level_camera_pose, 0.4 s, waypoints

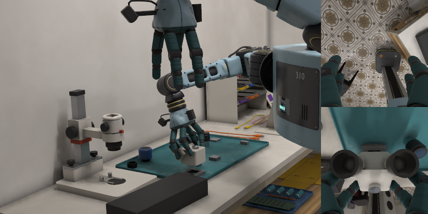R 75 481 1606, 27 94 -21, 61 0 80, 88, tips 18 -52 131, 19 52 131, -19 34 131, -19 -34 131. L 22 137 914, 0 100 0, -28 0 96, 112, tips 19 66 131, 19 -66 131, -19 -66 131, -19 66 131. Base. Camera 567, -1 20 98, 100 5 0
R519620652527594479561500580088t500500500i500500500m500500500r500500500 L505534478500600500472500596112t500500500i500500500m500500500r500500500 B500500500

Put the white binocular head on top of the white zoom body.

R510610638534594494519500598073t500534498i500451493m500457482r500543482
